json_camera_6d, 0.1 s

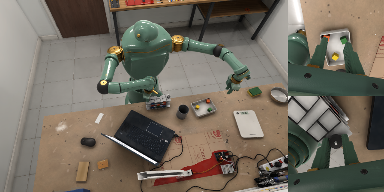R 32 23 1348, -1 53 85, -36 79 -50, 22. L 601 -39 1269, 0 53 85, -5 85 -53, 31. Base. Camera 2036, 0 -53 -85
{"right": {"position": [0.032, 0.023, 1.348], "rotation": [0.934, 0.305, -0.184, -0.357, 0.792, -0.496], "gripper": 0.022}, "left": {"position": [0.601, -0.039, 1.269], "rotation": [0.999, 0.041, -0.023, -0.047, 0.849, -0.527], "gripper": 0.031}, "base": [0.000, 0.000, 0.000]}

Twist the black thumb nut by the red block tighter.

{"right": {"position": [0.032, 0.024, 1.346], "rotation": [0.670, 0.633, -0.388, -0.742, 0.568, -0.357], "gripper": 0.000}, "left": {"position": [0.601, -0.039, 1.269], "rotation": [0.999, 0.041, -0.023, -0.047, 0.849, -0.527], "gripper": 0.031}, "base": [0.000, 0.000, 0.000]}
